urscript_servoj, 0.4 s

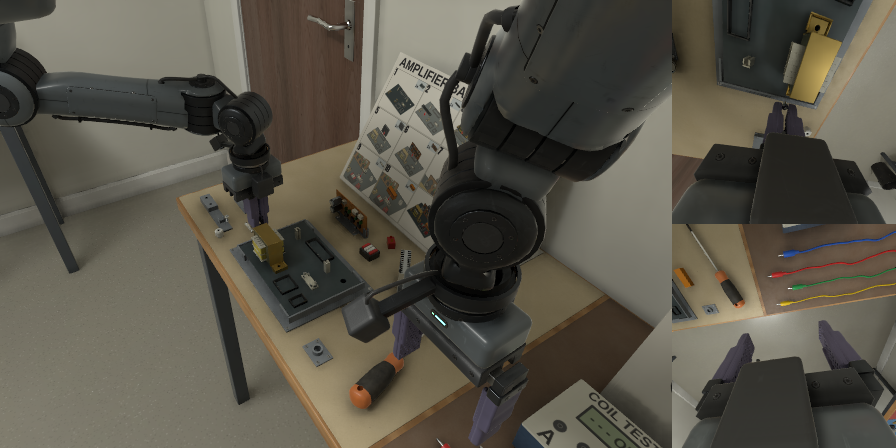R joints -47 108 3 126 -45 -14 128, 273 -416 230, 0 0 -100, 0 -100 0, 94. L joints -9 7 -22 95 -33 -84 -31, 320 107 55, 0 0 -100, -100 -7 0, 8. Torso joints 684. Base. Camera 47 -577 630, 43 65 -63, 84 -55 0
servoj([-0.8223, 1.8766, 0.0586, 2.1960, -0.7909, -0.2414, 2.2365]) # right
rq_move(0) # right
servoj([-0.1495, 0.1209, -0.3826, 1.6650, -0.5732, -1.4688, -0.5331]) # left
rq_move(233) # left
set_torso([0.684])
set_base([0.000, 0.000, 0.0000])

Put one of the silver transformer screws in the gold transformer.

servoj([-0.8234, 1.8768, 0.0593, 2.1964, -0.7904, -0.2420, 2.2369]) # right
servoj([-0.1359, 0.1464, -0.4638, 1.6493, -0.5710, -1.4448, -0.5313]) # left
rq_move(239) # left
